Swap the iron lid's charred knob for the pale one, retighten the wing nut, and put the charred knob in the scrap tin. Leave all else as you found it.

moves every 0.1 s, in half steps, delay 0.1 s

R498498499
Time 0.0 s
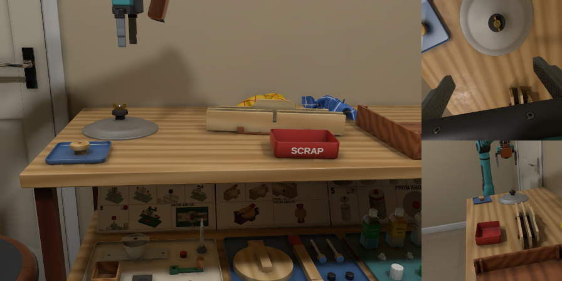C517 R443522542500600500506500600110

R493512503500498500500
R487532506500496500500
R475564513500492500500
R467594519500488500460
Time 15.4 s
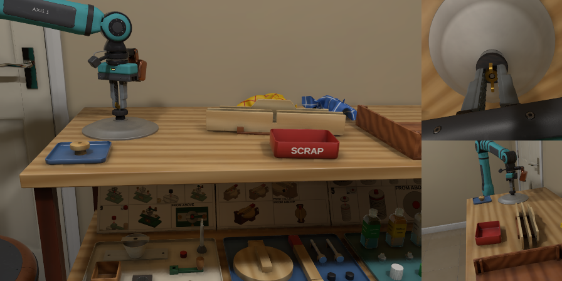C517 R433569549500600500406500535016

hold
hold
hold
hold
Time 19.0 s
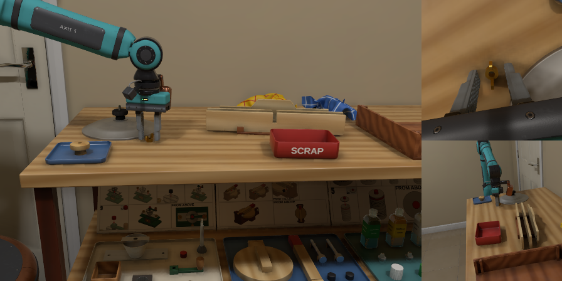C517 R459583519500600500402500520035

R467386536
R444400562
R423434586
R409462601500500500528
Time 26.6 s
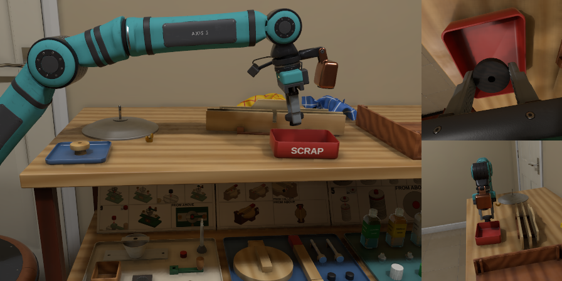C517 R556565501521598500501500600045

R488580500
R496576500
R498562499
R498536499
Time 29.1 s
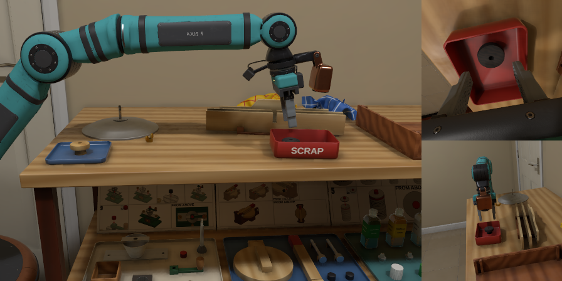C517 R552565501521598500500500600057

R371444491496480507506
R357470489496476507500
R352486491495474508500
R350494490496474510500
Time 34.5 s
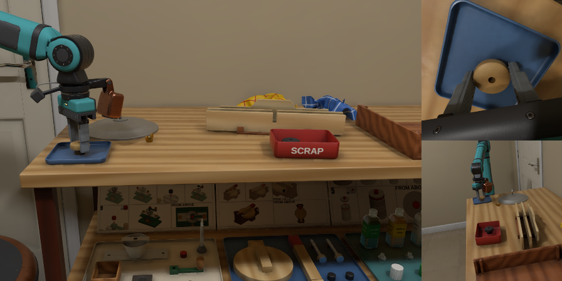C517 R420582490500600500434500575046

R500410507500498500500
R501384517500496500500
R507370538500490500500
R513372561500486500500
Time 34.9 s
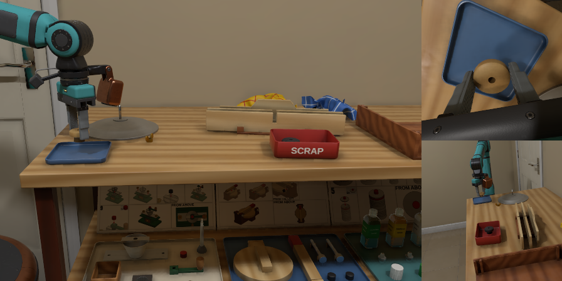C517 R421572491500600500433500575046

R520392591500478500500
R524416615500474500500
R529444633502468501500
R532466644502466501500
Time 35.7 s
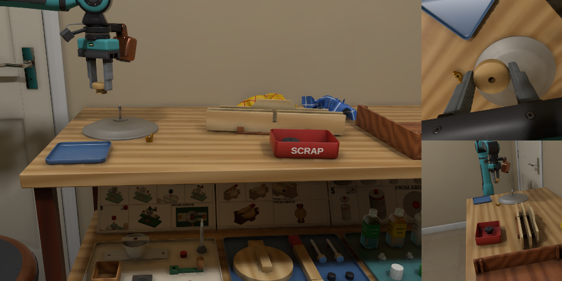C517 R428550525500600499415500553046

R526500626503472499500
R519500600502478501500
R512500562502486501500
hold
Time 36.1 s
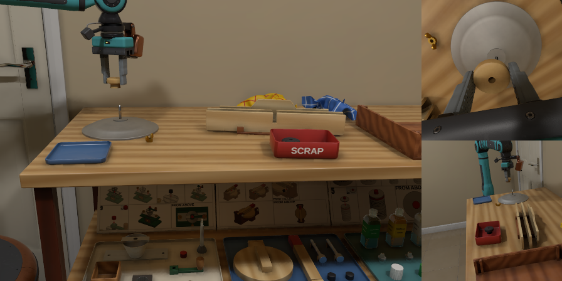C517 R433550545500600500408500539046

R501498513
R498498503501498498500
hold
hold
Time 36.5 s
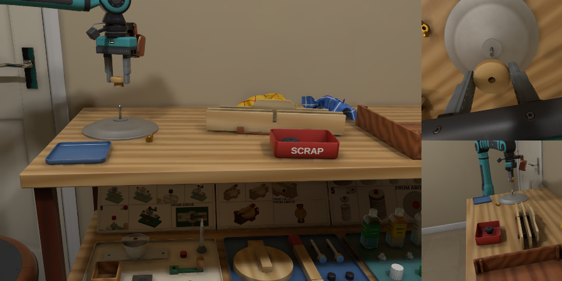C517 R434550549500600500407499535046

R498518499
R498540499
R498560499
R497568498
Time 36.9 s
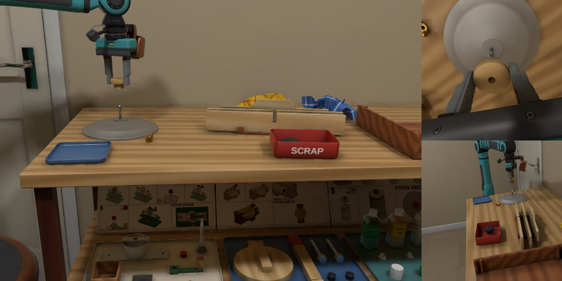C517 R433552549500600500406500535046

R497560498
R497548498
R498538499
R498534499
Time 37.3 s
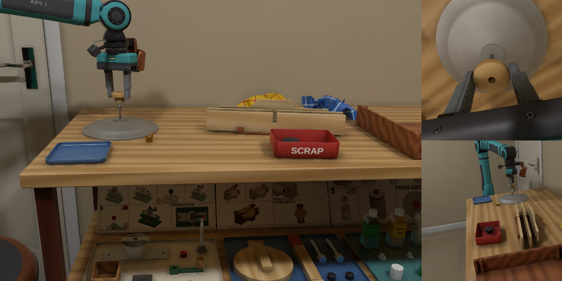C517 R433562549500600500406500535046

R498542499
R498550499
R497550501
R497546501
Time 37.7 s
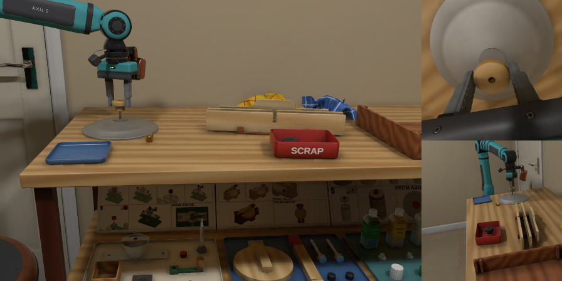C517 R433569549500600500406500535046

R497530501
hold
hold
hold
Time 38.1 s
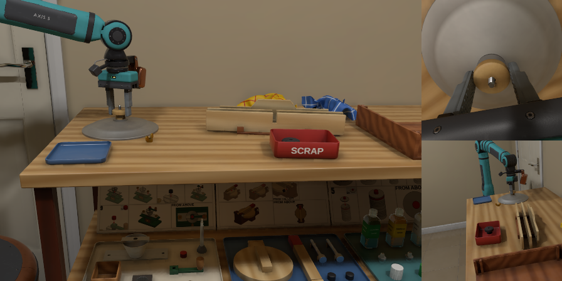C517 R433575549500600500406500535046

hold
R498498499500500500514
hold
hold
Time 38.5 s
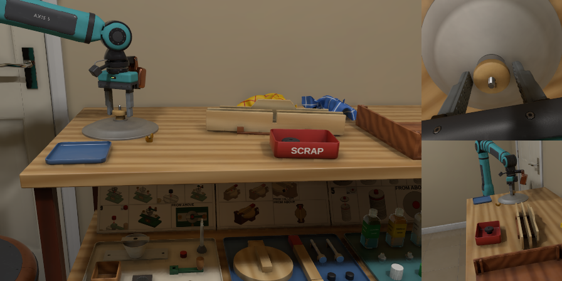C517 R433575549500600500406500535061

hold
R498486499
R498464499
R503434492
R513406480
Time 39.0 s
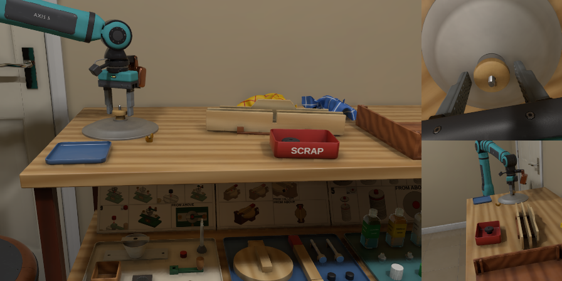C517 R433573549500600500406500535060

R534406458
R560432429
R580470404500500500479
R592502390
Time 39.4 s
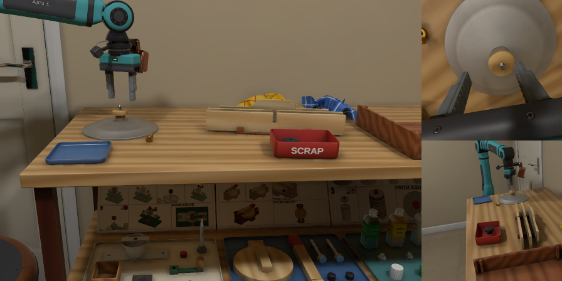C517 R438560544500600501406500535060

R590528389
R585554397
R569568414
R552570434
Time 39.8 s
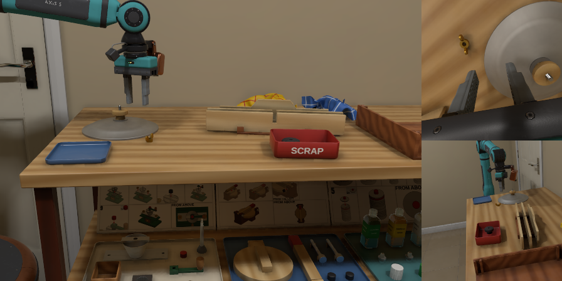C517 R452563528500600501406499535039

R534556455
R518534476498500499500
hold
hold
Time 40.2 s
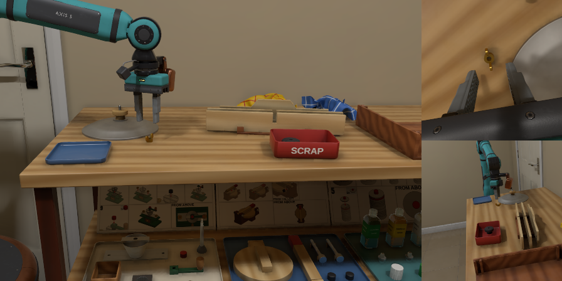C517 R459572520500600501406500535039

hold
hold
R498514499
R498532499
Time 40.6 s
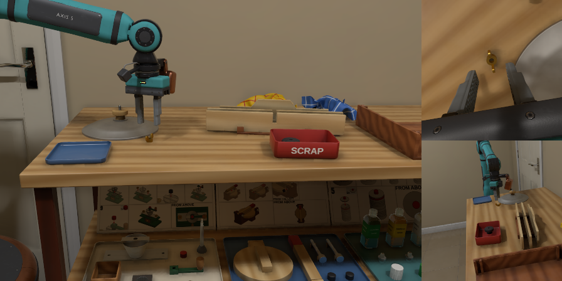C517 R459573519500600500406500535039

R498552499
R498560499
R498554499
R498542499
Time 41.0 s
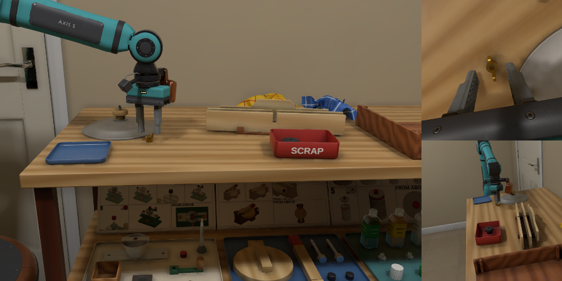C517 R460581519500600500406500535039

R498526499
hold
hold
hold
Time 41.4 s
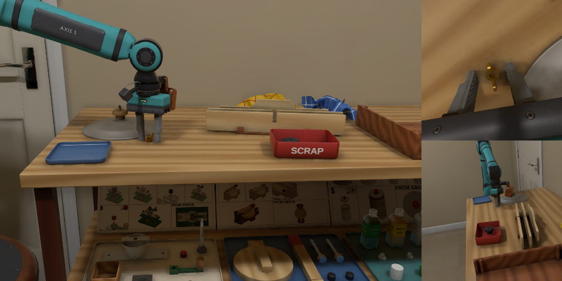C517 R460586519500600500406500535039

hold
R497498501500500500460
hold
hold
hold
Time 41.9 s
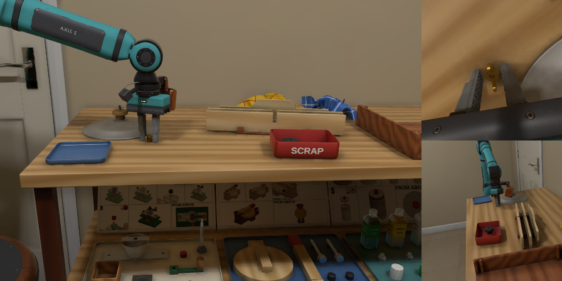C517 R459586519500600500406500535017

hold
hold
R498478499
R498454499
R497422501
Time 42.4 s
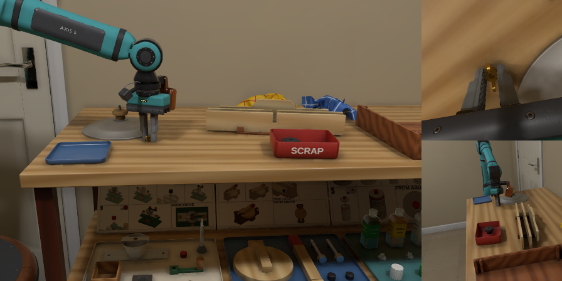C517 R459585519500600500406500535017

R492398505
R484382518
R471378531
R452392553
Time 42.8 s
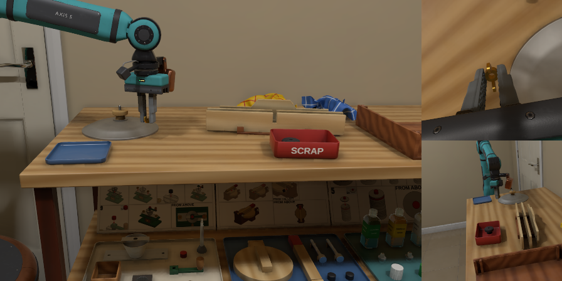C517 R458570521500600500406500535017

R438412572
R422440588
R415464595
R413480599
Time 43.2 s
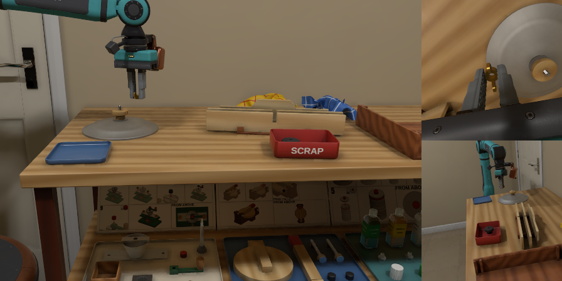C517 R449557531500600500406500535017

R415490595
R428494582
R443498563
R464498538
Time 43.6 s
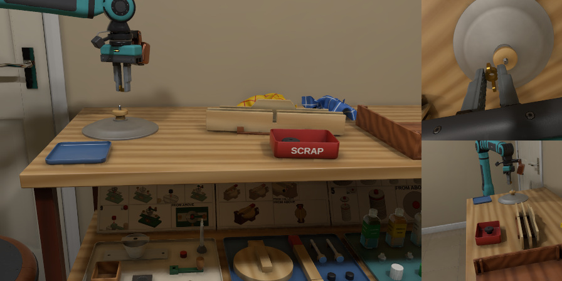C517 R437555546500600500406500535017

hold
hold
hold
hold
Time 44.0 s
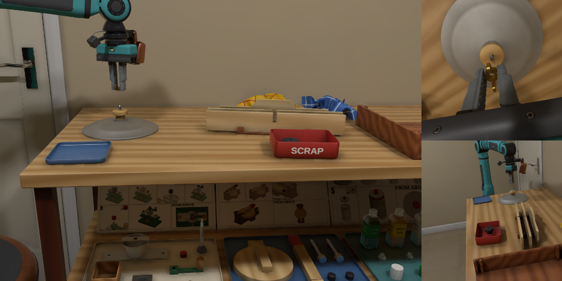C517 R433555549500600500406500535017

R497518501
R497540501
R497554501
R497556501
R497548498
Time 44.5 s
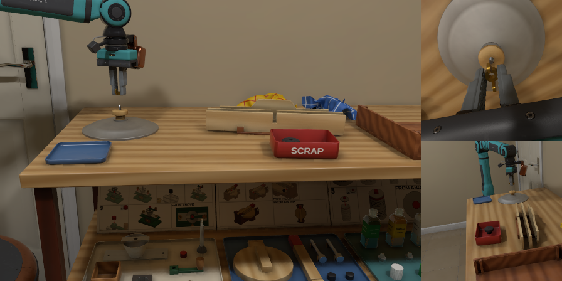C517 R433560549500600500406500535017

R497538498
R498530499
R498524499
R497518501
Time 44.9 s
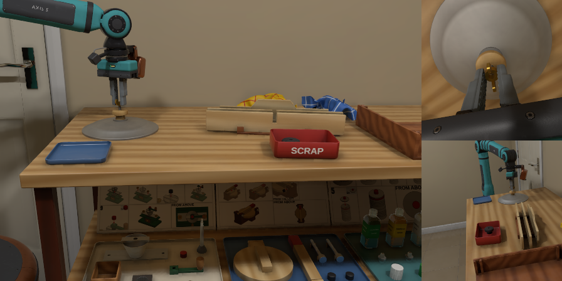C517 R433567549500600500406500535017

hold
hold
hold
R497502501500544500500
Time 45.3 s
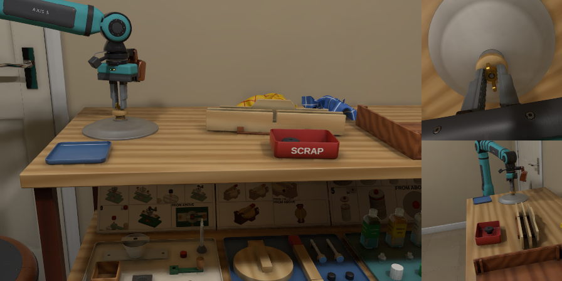C517 R433569549500600500406500535017

R497502501500588500500
R497502501500626500500
R497502501500640500500
R497502501500646500500
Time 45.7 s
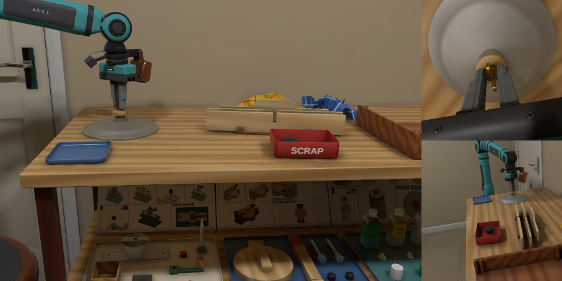C517 R433569549500600500424500565017

R497502501500640500533
R497502501500604500500
R497500501500562500500
hold
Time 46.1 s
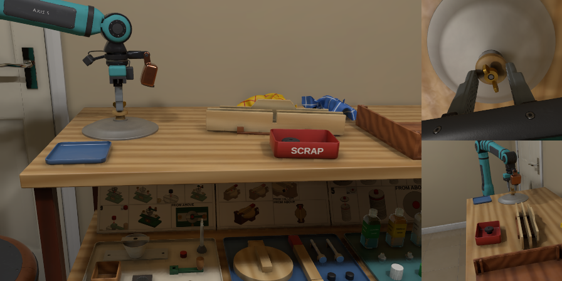C517 R433570549500600500486500599050

R502494497
R522484483
R544476469
R546476454500494500500
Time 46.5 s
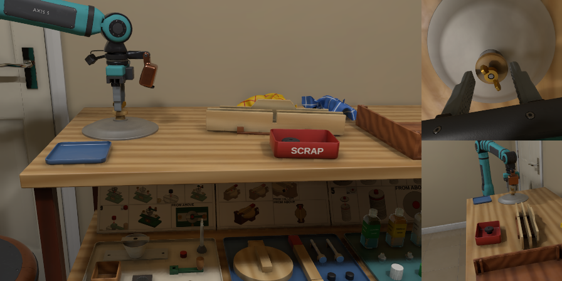C517 R434569549500600500498500600050

R534484446500488500500
R508492446500484500500
R489496450501482498500
R471496460499480497500
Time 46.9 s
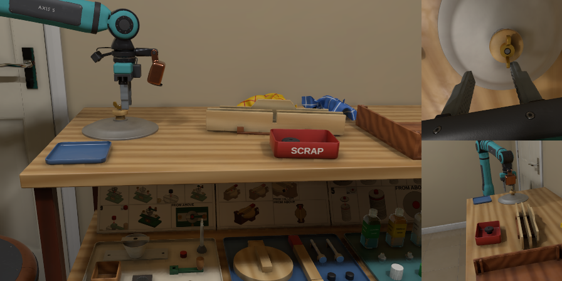C517 R440567542499600500493500600050

R460496470498480499500
R450498485498480499500
R449498498500480500500
R452498512500480500500
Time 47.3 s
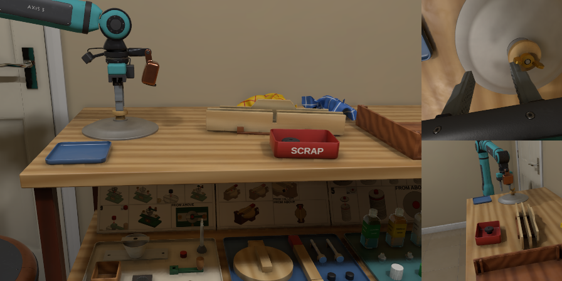C517 R436567537500600500483500599050

R461498525500480500500
R477498535500480500500
R491498544500480500500
R509498546500480500500
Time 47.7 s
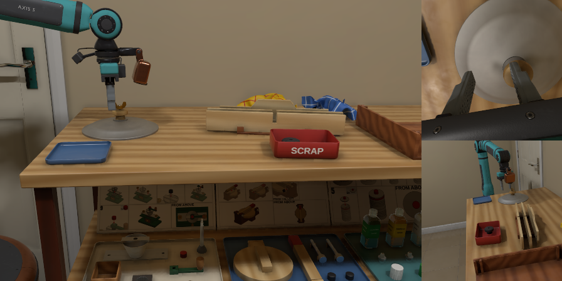C517 R429567539500600500473500596049

R524498544500480500500
R540498538502482501500
R551498528502482501500
R556498517502482501500
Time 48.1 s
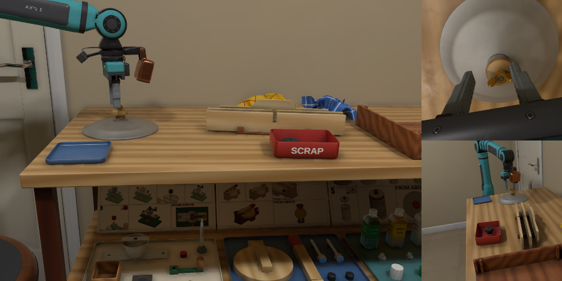C517 R432567546500600500463500593049

R556500502500480500500
R546500487500480500500
R538498474500480500500
R522498462501482498500
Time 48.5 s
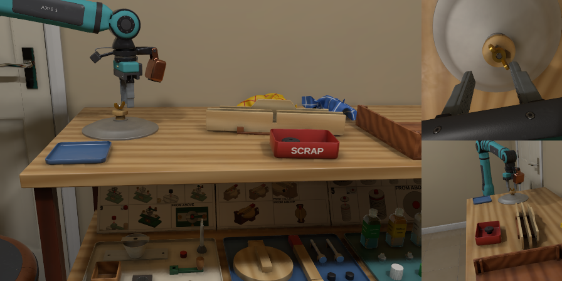C517 R440567548499600500453500588050

R506498457501482498500
R490498453499482497500
R476498456498480499500
R463498465498480499500
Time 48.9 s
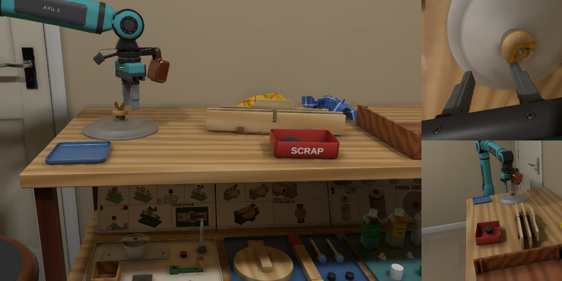C517 R443567542500600501445499583050

R454496475500480500500
R452498490500480500500
R452498505500480500500
R462498523500480500500
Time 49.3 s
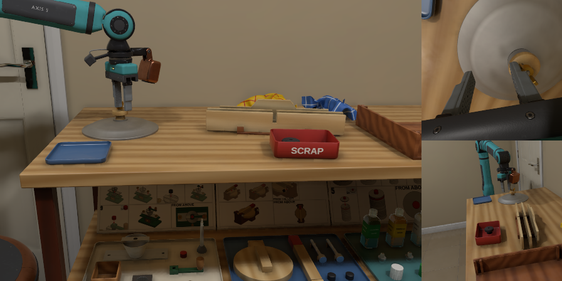C517 R437567538500600500436500577049

R473498535500482500500
R487498546500480500500
R503498552500480500500
R519498552500480500500
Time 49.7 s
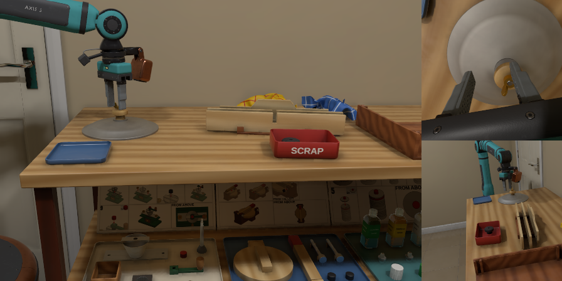C517 R433567542500600500429500570049

R531498548502482501500
R541498536502482501500
R547498523502482501500
R536498511500486500500
